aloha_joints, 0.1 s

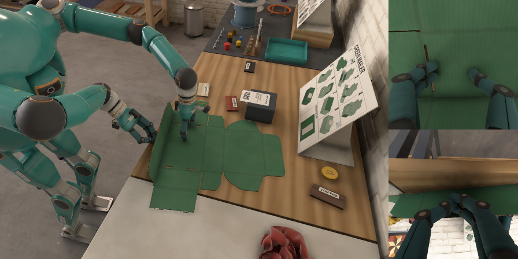R joints 109 42 -101 120 39 -79 26, 508 -45 51, 67 0 -74, 0 100 0, 0, tips 0 -1 142, 12 1 144, -12 -1 144. L joints 100 28 -78 54 -93 81 -43, 611 57 19, 1 1 -100, 0 -100 -1, 60, tips 0 39 146, 12 -38 146, -12 -38 146. Torso joints 432. Base. Camera 775 -666 742, -13 71 -70, 98 20 1
[1.744, 0.496, -1.354, 0.948, -1.618, 1.422, -0.753, 0.48, 0.000, 0.039, 0.146, 0.012, -0.038, 0.146, -0.012, -0.038, 0.146, 1.898, 0.731, -1.770, 2.093, 0.678, -1.377, 0.458, 0.00, 0.000, -0.001, 0.142, 0.012, 0.001, 0.144, -0.012, -0.001, 0.144, 0.432, 0.000, 0.000, 0.000]

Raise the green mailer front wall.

[1.725, 0.492, -1.357, 0.939, -1.620, 1.405, -0.760, 0.49, 0.000, 0.039, 0.145, 0.012, -0.038, 0.147, -0.012, -0.041, 0.148, 1.903, 0.723, -1.788, 2.100, 0.673, -1.378, 0.479, 0.00, 0.000, 0.019, 0.129, 0.012, -0.017, 0.134, -0.012, -0.017, 0.134, 0.432, 0.000, 0.000, 0.000]
